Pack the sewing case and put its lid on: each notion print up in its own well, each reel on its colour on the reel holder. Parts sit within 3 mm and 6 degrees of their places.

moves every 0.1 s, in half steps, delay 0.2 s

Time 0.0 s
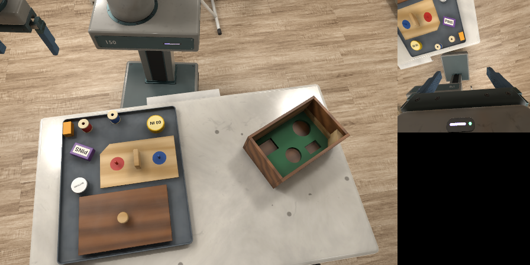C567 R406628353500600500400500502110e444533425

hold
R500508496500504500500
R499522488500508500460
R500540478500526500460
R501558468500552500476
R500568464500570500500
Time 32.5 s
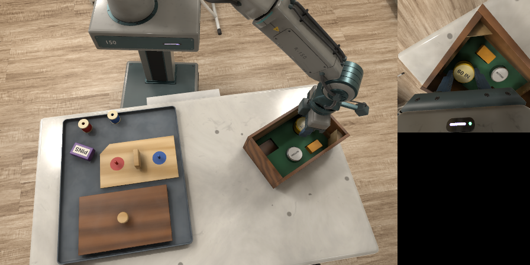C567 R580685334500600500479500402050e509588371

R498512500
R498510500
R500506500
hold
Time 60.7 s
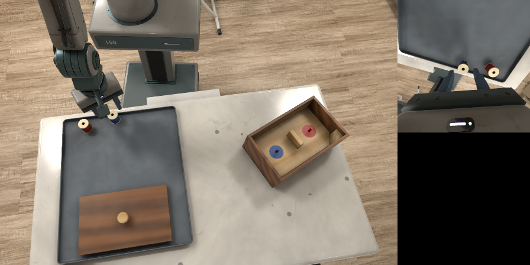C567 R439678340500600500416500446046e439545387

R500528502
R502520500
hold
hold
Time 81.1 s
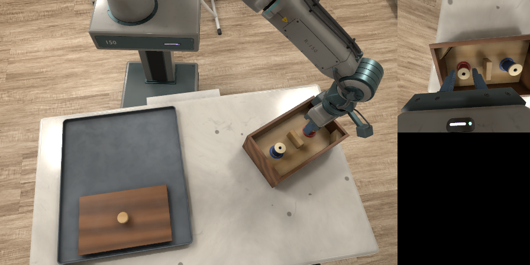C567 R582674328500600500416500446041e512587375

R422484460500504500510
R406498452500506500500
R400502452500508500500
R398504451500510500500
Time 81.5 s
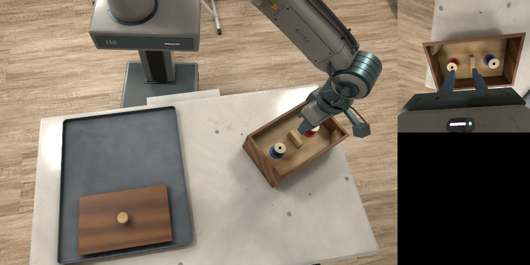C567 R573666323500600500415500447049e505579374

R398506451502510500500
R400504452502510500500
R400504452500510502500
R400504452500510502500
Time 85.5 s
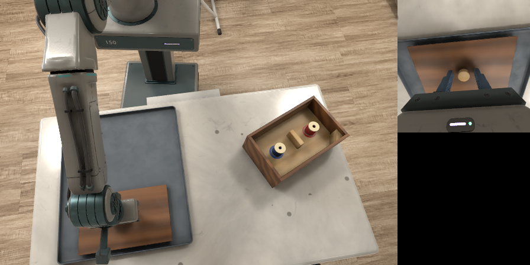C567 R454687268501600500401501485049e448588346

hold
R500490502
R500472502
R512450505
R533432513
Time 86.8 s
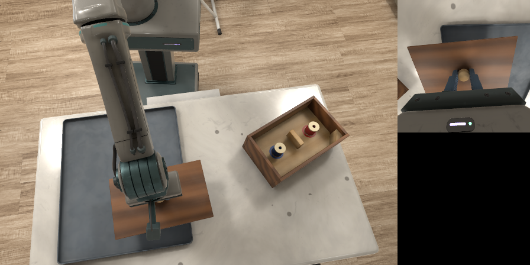C567 R482670279500600500403500477027e460572356

R606476545500488500500
R606474545500488500500
R606474543500488498500
R604474545500488498500
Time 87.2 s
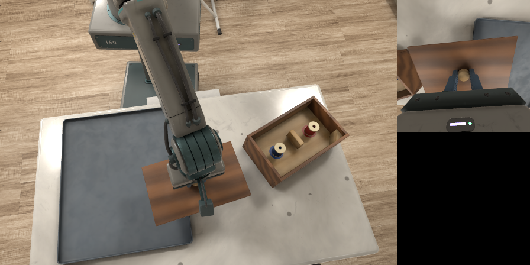C567 R504665289500600500405500468027e470568362

R604474545500488500500
R606474545500488500500
R606476545500488500500
R604476545500488500500
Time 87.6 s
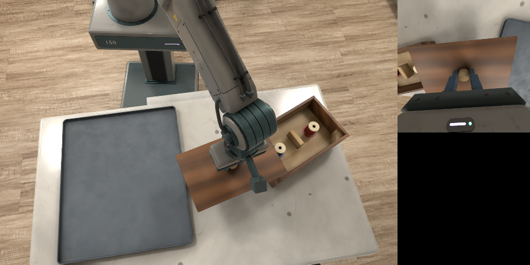C567 R525660298500600500408500460027e479567366

R604474545500488500500
R604474545500488500500
R600476544500488498500
R594480542500490498500
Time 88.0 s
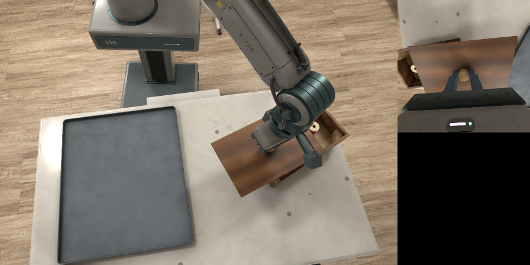C567 R547655307500600500412500453027e490570370

R579492534
R558514526500498500500
R533538515
R514558505
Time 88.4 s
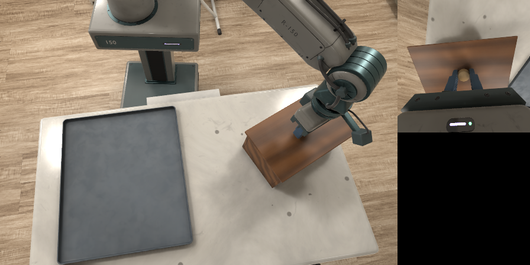C567 R567651316500600500415501447027e500576373

R502556500
R498542500
R498520500
R500508500
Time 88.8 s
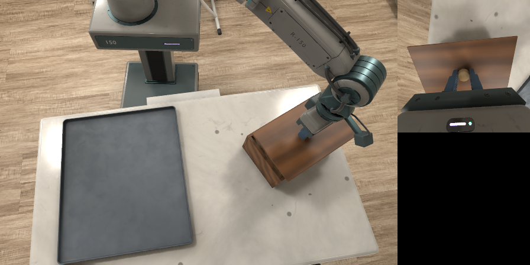C567 R571661318500600501415501447027e504581372

hold
hold
hold
hold
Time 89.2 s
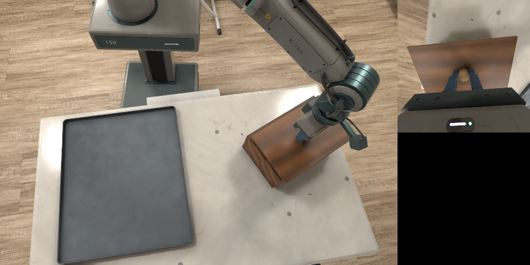C567 R571665318500600500415501447027e505582371

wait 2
R496498504
R493500507
R493500511
R493502511
R495504508
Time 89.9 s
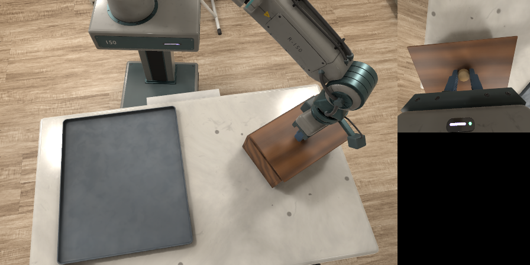C567 R570665319500600500415501447027e504581372

R498506504
R498508500
R500510500
R500510500
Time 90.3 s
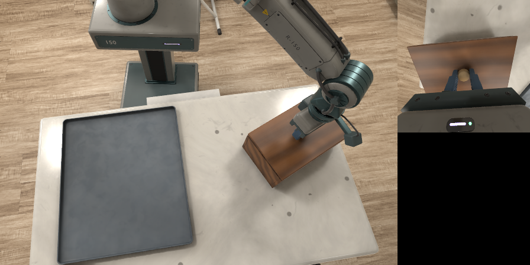C567 R570666320500600500415501447027e504580372

R500506500
hold
hold
R500498500
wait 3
R500500500500500500521
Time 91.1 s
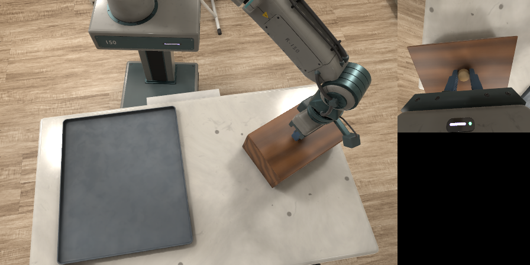C567 R570668320500600500415501447027e504580372

hold
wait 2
R498496500
R498484500
R498464502500500500540
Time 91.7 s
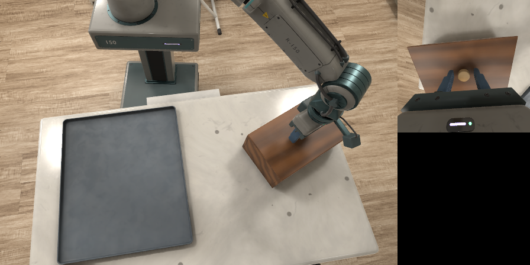C567 R570668320500600500415501447048e504581372

R493436505500498500540
R489418511500498500540
R482420516500500500523
R478438518
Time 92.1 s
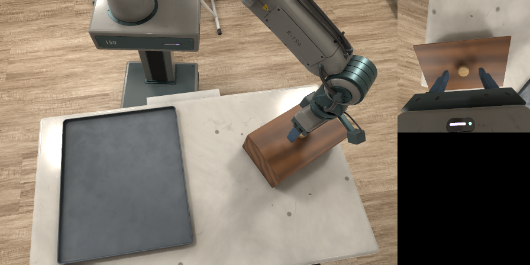C567 R569661320500600500416501446087e503577373

R482460514
R489476509
R496488504
R498494502
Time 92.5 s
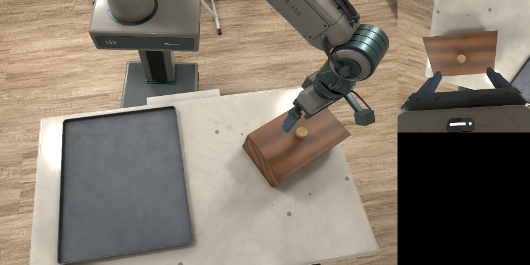C567 R566647323501600500416501446110e498569377

hold
hold
hold
hold
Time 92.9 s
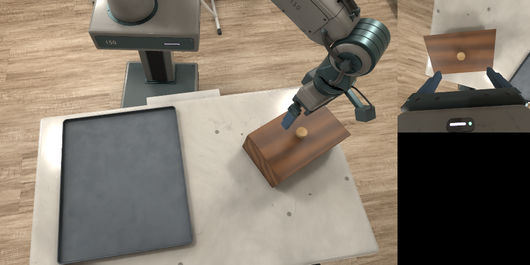C567 R565646324500600500416501446110e497568378

hold
hold
hold
hold
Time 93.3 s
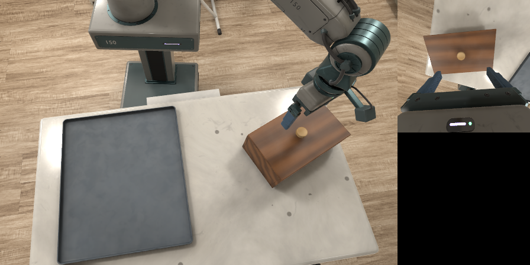C567 R565646324500600500416501446110e497568378

hold
hold
hold
hold
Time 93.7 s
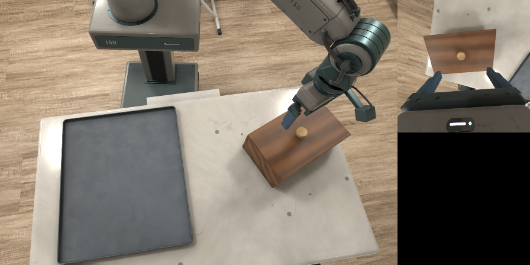C567 R565646324500600500416501446110e497568378

done
